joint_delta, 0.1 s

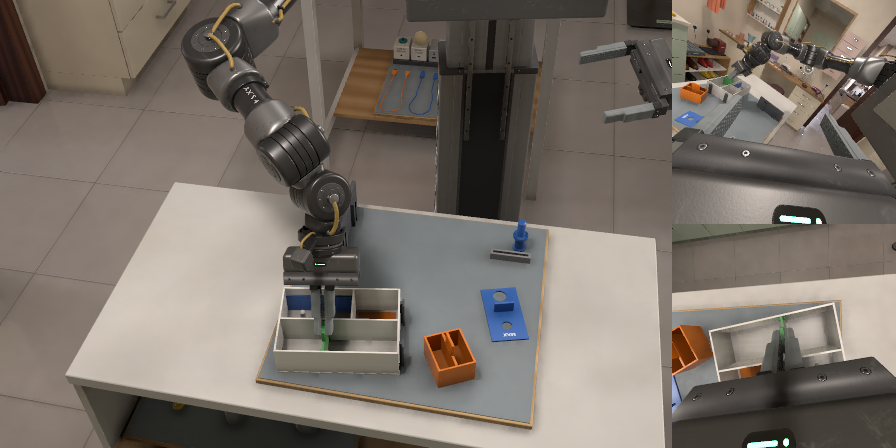R joints 71 38 -82 81 -59 -31 -58, 677 -303 935, 48 0 -88, -1 -100 0, 5. L joints 10 44 -7 140 -49 11 -98, 370 123 1153, 19 -98 -7, -94 -20 27, 110. Torso joints 830. Camera 1471 -172 1918, -72 -9 -69, -6 100 -6

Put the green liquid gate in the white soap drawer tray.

R496499498495508500495495
